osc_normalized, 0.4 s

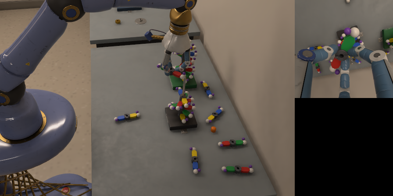R 580 67 1047, -9 -1 -100, 73 67 -8, 18, tips 0 -21 147, 12 8 144, -12 10 145. Base. Camera 380 -711 1675, 11 72 -69, 99 -15 0

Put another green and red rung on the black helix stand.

[0.239, 0.029, -0.022, -0.008, 0.002, -0.120, 0.95, 0.000, 0.000, 0.000, 0.000, 0.000, 0.000, 0.000, 0.000, 0.000, 0.000, 0.000, 0.000]
